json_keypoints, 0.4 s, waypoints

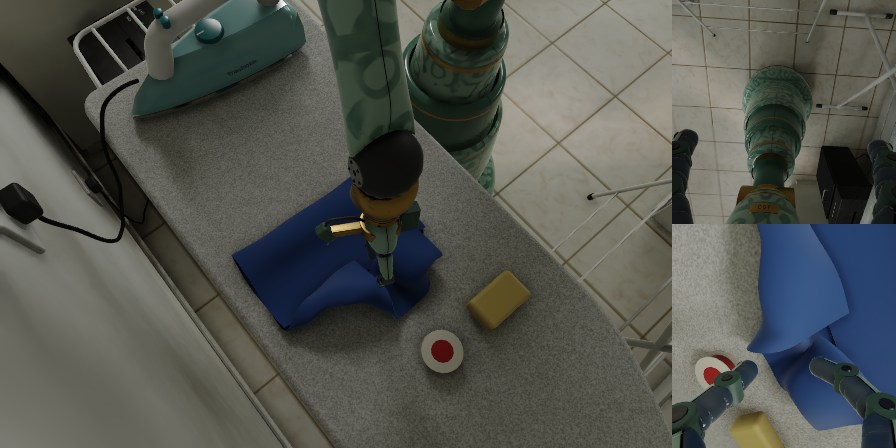R 290 -508 960, 25 -17 -95, -86 41 -30, 26, tips 0 -19 96, 0 18 97. L 357 -25 1144, 0 0 -100, 0 -100 0, 83, tips 0 50 96, 0 -49 97. Camera 383 -651 1533, -27 23 -94, 63 77 1
{"right": {"points": [260.2, -487.5, 1074.9, 309.6, -517.5, 967.3, 269.6, -498.6, 953.6], "thumb": [0.0, -19.0, 96.3], "index": [0.0, 18.2, 96.6]}, "left": {"points": [357.0, -25.5, 1263.7, 356.8, -76.8, 1143.6, 356.7, 26.4, 1143.8], "thumb": [0.0, 49.7, 96.4], "index": [0.0, -49.3, 96.7]}}

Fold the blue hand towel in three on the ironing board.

{"right": {"points": [229.3, -498.2, 1078.6, 282.7, -520.9, 971.0, 240.1, -507.6, 957.2], "thumb": [0.0, -19.6, 96.6], "index": [0.0, 18.9, 96.6]}, "left": {"points": [357.0, -26.0, 1263.6, 356.7, -77.2, 1143.5, 356.7, 26.0, 1143.8]}}
